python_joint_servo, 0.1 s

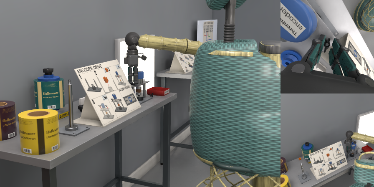R joints 128 81 65 114 101 98 -170, 591 -501 143, 0 1 -100, -38 92 1, 22. Torso joints 571. Camera 17 1579 519, 24 -95 -21, -97 -25 0
arm.servo_j([2.226, 1.405, 1.128, 1.989, 1.756, 1.716, -2.960])
arm.gripper.move(0.022)
torso.move(0.571)

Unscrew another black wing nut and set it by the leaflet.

arm.servo_j([2.231, 1.410, 1.128, 1.992, 1.754, 1.712, -2.901])
arm.gripper.move(0.025)
